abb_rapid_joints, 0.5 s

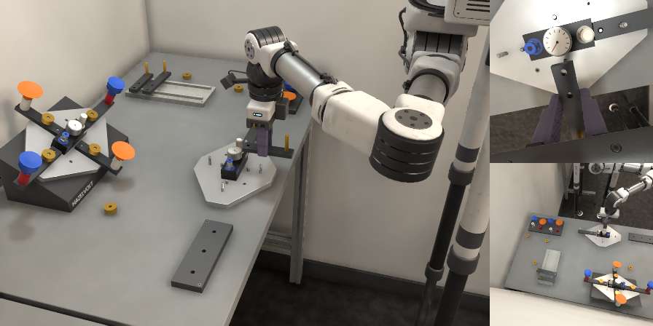R joints -90 90 84 136 -94 -94 133, 545 125 943, 0 0 -100, 1 -100 0, 23. Torso joints 656. Base. Camera 289 1085 1573, 25 -79 -56, -96 -29 -1
MoveAbsJ [-90.5,89.7,84.3,136.5,-94.2,-94.2,133.2], vmax, fine, tool0;
g_MoveTo 23.3;
Set_torso [656.2];
Set_base [0.0,0.0,0.0];

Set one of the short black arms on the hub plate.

MoveAbsJ [-90.2,88.5,87.2,136.2,-91.5,-93.6,133.2], vmax, fine, tool0;
g_MoveTo 0.1;
